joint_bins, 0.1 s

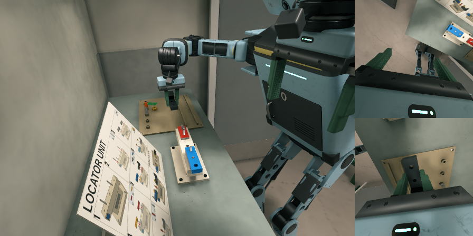R joints 114 58 -85 112 -88 95 -27, 463 -290 993, 0 -1 -100, 99 -16 0, 32. L joints 149 51 -89 97 118 -115 52, 432 291 1240, 0 0 -100, 0 -100 0, 110. Torso joints 434. Base. Camera 721 501 1407, -28 -81 -51, -93 36 -5

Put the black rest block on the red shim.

130 115 128 125 129 129 138 0 128 128 128 128 128 128 128 255 128 128 128 128
